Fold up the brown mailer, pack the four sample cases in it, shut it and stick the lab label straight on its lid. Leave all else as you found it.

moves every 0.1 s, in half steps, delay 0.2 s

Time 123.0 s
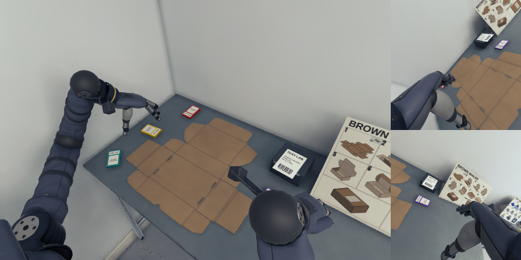C544 R541633311500600500582500557096t515488623i521606624m504606625r487607622l472604602e530631232 L445632398500600500418500443096t515512623i521394624m504394625r487393622l472396602e377646399

hold
R500498500 L500498500
R500490500e500492500 L500492500e500492500
R500482500e500482500 L500482500e500482500
R500472500e501472498 L501472498e498472499
R499466498e501466498 L501466498e498464499
R501458498e500460500 L500458500e502460501
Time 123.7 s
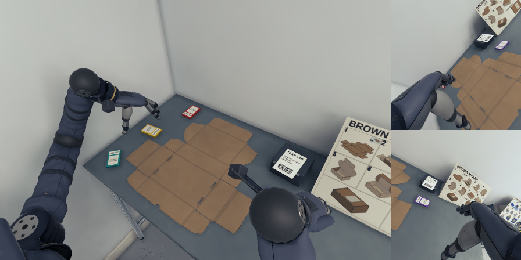C544 R541630311500600500582500557096t515488623i521606624m504606625r487607622l472604602e530628232 L445630398500600500418500443096t515512623i521394624m504394625r487393622l472396602e377643399

R500452500e499454502 L498450499e506456500
R500446500e497450503 L500446500e506450500
R498454499e498456501 L500456500e502458501
R500464500e500464500 L498464499e500464500
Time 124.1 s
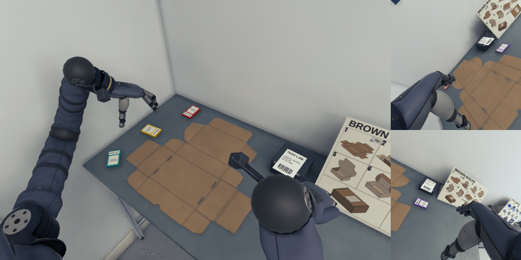C544 R541620311500600500582500557096t515488623i521606624m504606625r487607622l472604602e530618232 L445620398500600500418500443096t515512623i521394624m504394625r487393622l472396602e378633399

R500464500e502464501 L500464500e500464500
R500458500e500458500 L500456500e500456500
R500458500e500458500 L500456500e500458500
R501456498e500458500 L498456499e500458500
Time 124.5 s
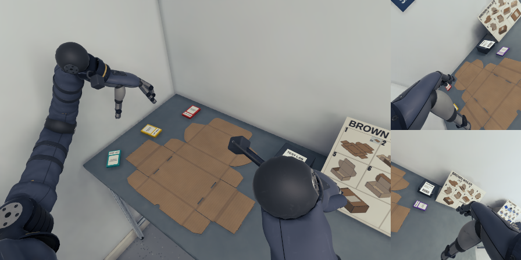C544 R541612311500600500582500557096t515488623i521606624m504606625r487607622l472604602e530610232 L445611398500600500418500443096t515512623i521394624m504394625r487393622l472396602e378625399

R500458500e500458500 L500460500e498460499
R500462500e500460500 L500462500e498460499
R500462500e500462500 L500462500e500462500
R500462500e500462500 L500460500e500462500
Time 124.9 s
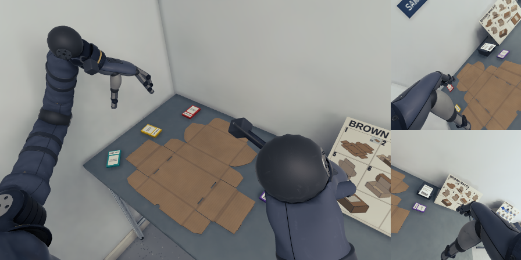C544 R541603311500600500582500557096t515488623i521606624m504606625r487607622l472604602e530601232 L445602398500600500418500443096t515512623i521394624m504394625r487393622l472396602e378616399

R500460500e500462500 L501460498e500462500
R498462499e500462500 L501462498e500462500
R498462499e500462500 L500462500e500462500
R500462500e500462500 L500462500e500462500
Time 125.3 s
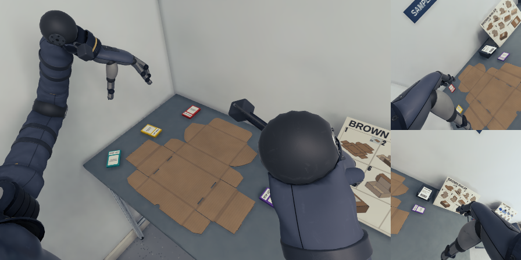C544 R541594311500600500582500557096t515488623i521606624m504606625r487607622l472604602e530593232 L445594398500600500418500443096t515512623i521394624m504394625r487393622l472396602e378608399

R501462498e500462500 L500462500e500462500
R500462500e500462500 L498462499e500464500
R500464500e501462498 L498464499e498464499
R500462500e500462500 L500462500e500462500
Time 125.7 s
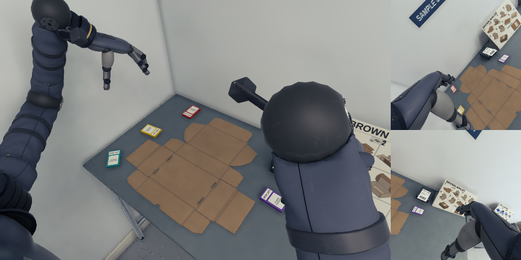C544 R541586311500600500582500557096t515488623i521606624m504606625r487607622l472604602e530585232 L445586398500600500418500443096t515512623i521394624m504394625r487393622l472396602e378600399

R501464498e500464500 L500464500e500462500
R500466500e500466500 L500466500e500464500
R500466500e500464500 L500466500e500466500
R500462500e500462500 L500462500e502462501
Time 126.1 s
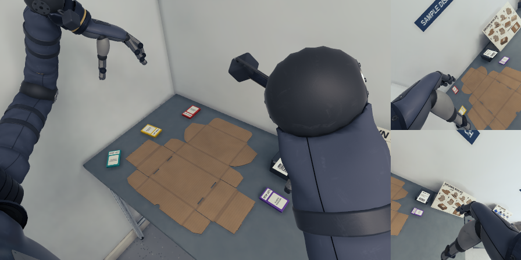C544 R541579311500600500582500557096t515488623i521606624m504606625r487607622l472604602e530577232 L445578398500600500418500443096t515512623i521394624m504394625r487393622l472396602e378592399

R500460500e500462500 L501460498e500460500
R500462500e500462500 L501462498e500460500
R499464498e500464500 L498462499e498462499
R501464498e500466500 L500464500e500466500
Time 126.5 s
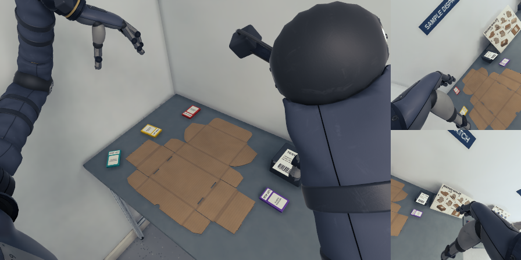C544 R541571311500600500582500557096t515488623i521606624m504606625r487607622l472604602e530569232 L445570398500600500418500443096t515512623i521394624m504394625r487393622l472396602e378584399

R500468500e502468499 L500470500e498468499
R500478500e503472497 L500478500e492472500
R500488500 L500488500e490482499
Le498492499
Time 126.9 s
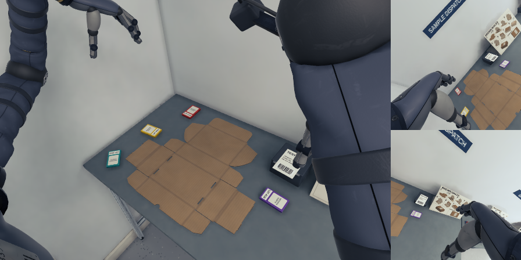C544 R541564311500600500582500557096t515488623i521606624m504606625r487607622l472604602e530562232 L445563398500600500418500443096t515512623i521394624m504394625r487393622l472396602e377577399

L500498500
hold
hold
hold
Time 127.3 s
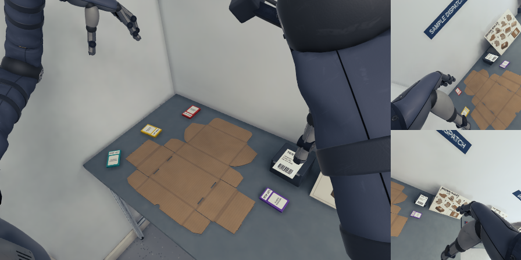C544 R541563311500600500582500557096t515488623i521606624m504606625r487607622l472604602e530561232 L445562398500600500418500443096t515512623i521394624m504394625r487393622l472396602e377576399

hold
L502502499
L511510499502502501500
L519520497503506503500e514512502
L528530497503508503500e520522503
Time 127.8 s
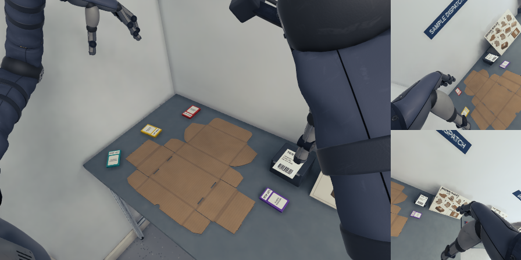C544 R541563311500600500582500557096t515488623i521606624m504606625r487607622l472604602e530561232 L446563398500600500418500443096t515512623i521394624m504394625r487393622l472396602e377576399

L535538495503510503500e522526504
L539548492505512505500e525528500
L545558487505514505500e527540501
L550568484505516503500e532546498
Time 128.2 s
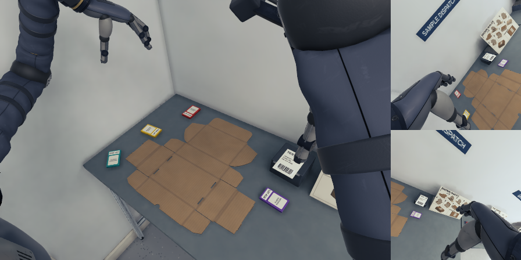C544 R541563311500600500582500557096t515488623i521606624m504606625r487607622l472604602e530561232 L453571397497600503414499450096t515512623i521394624m504394625r487393622l472396602e382582399

L553576481505518503500e530554496
L552584477503520503500e527562493
L549592470503522503500e526570488
L547596463502522501500e525578482
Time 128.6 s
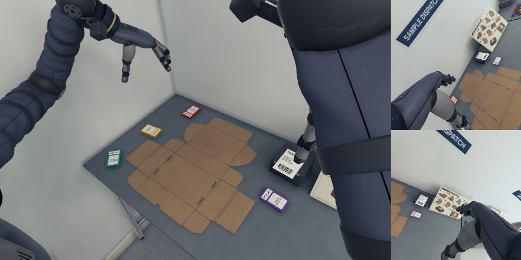C544 R541563311500600500582500557096t515488623i521606624m504606625r487607622l472604602e530561232 L464587393495600507408498461096t515512623i521394624m504394625r487393622l472396602e388593398

L542598457501522498500e519584476
L536604452501522498500e513590468
L530604448499522496500e504592462
L523600444497520495500e497592456
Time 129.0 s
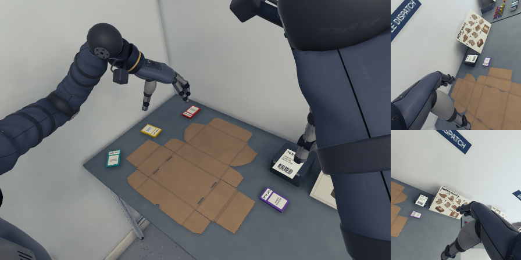C544 R541563311500600500582500557096t515488623i521606624m504606625r487607622l472604602e530561232 L473609385496600509403498477096t515512623i521394624m504394625r487393622l472396602e392611393

L515598442498518493500e491592448
L508592440496516493500e485590440
L501586440496512493500e478586436
L495580443496510493500e470580432
